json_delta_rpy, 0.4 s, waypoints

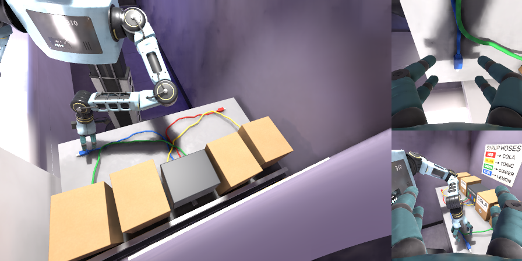R 353 -166 1307, -4 100 -7, 100 4 -2, 112, tips 19 -66 131, 19 66 131, -19 66 131, -19 -66 131. L 377 10 931, 24 -21 -95, 90 42 13, 62, tips 18 39 131, 19 -39 131, -19 -39 131, -19 39 131. Base. Camera 758 386 1689, -51 13 -85, 4 99 13

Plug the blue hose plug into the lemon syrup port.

{"right": {"position": {"x": -0.2, "y": 0.3, "z": 0.1}}, "left": {"position": {"x": 10.9, "y": -10.2, "z": -18.3}, "rotation": {"roll": 1.9, "pitch": 3.9, "yaw": 0.1}, "grip": 0.46, "thumb": {"thumb_x": 0.0, "thumb_y": -5.0, "thumb_z": 0.0}, "index": {"index_x": 0.0, "index_y": 5.0, "index_z": 0.0}, "middle": {"middle_x": 0.0, "middle_y": 5.0, "middle_z": 0.0}, "ring": {"ring_x": 0.0, "ring_y": -5.0, "ring_z": 0.0}}, "base": {"forward": -0.1, "left": -0.1, "turn_left": 0.0}}
